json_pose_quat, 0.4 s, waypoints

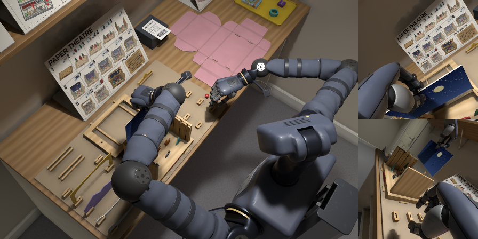R 400 -261 946, 20 37 -91, 44 79 42, 17, tips 14 24 124, 15 69 126, 6 43 74, -10 40 66, -21 39 60. L 542 3 1103, 5 1 -100, -100 -2 -5, 0, tips 15 -40 124, 24 -53 126, 6 -53 125, -10 -42 56, -22 -41 51. Base. Camera 83 539 2194, 27 -45 -85, -80 -60 7
{"right": {"position": [0.400, -0.261, 0.946], "rotation": [0.054, 0.247, 0.945, 0.208], "gripper": 0.017, "thumb": [0.014, 0.024, 0.124], "index": [0.015, 0.069, 0.126], "middle": [0.006, 0.043, 0.074], "ring": [-0.010, 0.040, 0.066], "little": [-0.021, 0.039, 0.060]}, "left": {"position": [0.542, 0.003, 1.103], "rotation": [0.024, -0.713, 0.700, -0.014], "gripper": 0.000, "thumb": [0.015, -0.040, 0.124], "index": [0.024, -0.053, 0.126], "middle": [0.006, -0.053, 0.125], "ring": [-0.010, -0.042, 0.056], "little": [-0.022, -0.041, 0.051]}, "base": [0.000, 0.000, 0.000]}

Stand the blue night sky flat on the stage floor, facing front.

{"right": {"thumb": [0.015, 0.024, 0.124], "index": [0.015, 0.070, 0.126], "ring": [-0.010, 0.040, 0.065]}, "left": {"position": [0.543, 0.002, 1.094], "rotation": [0.033, -0.716, 0.697, -0.019], "thumb": [0.016, -0.046, 0.122], "index": [0.023, -0.049, 0.124], "middle": [0.006, -0.050, 0.123], "ring": [-0.011, -0.042, 0.056], "little": [-0.021, -0.041, 0.051]}}
